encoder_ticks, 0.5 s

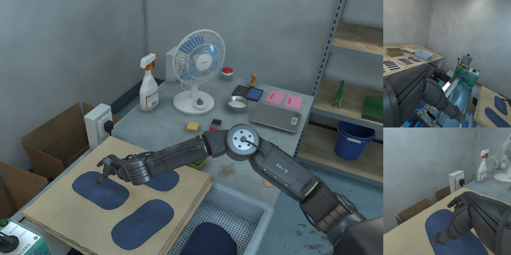R joints -51 130 27 65 64 -53 148, 645 -610 172, 73 -19 -66, -25 -97 0, 48, tips 13 -2 105, 13 81 106, 5 37 62, -8 34 55, -18 33 49. L joints 104 33 -44 86 83 -81 81, 538 75 466, 9 -83 -55, -100 -10 -1, 81, tips 13 10 103, 18 -89 104, 3 -89 105, -11 -90 102, -24 -88 86. Torso joints 533. Camera 640 193 940, -28 -74 -60, -94 33 3
1464,3524,2355,2788,2777,1442,3735,48,13,-2,105,13,81,106,5,37,62,-8,34,55,-18,33,49,3226,2424,1550,3030,2990,1123,2974,81,13,10,103,18,-89,104,3,-89,105,-11,-90,102,-24,-88,86,533

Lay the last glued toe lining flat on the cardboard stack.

1467,3514,2355,2784,2745,1483,3749,48,13,-2,105,13,81,106,5,37,62,-8,34,55,-18,33,50,3226,2424,1550,3031,2990,1123,2974,81,13,10,103,18,-89,104,3,-89,105,-11,-90,102,-24,-88,86,533
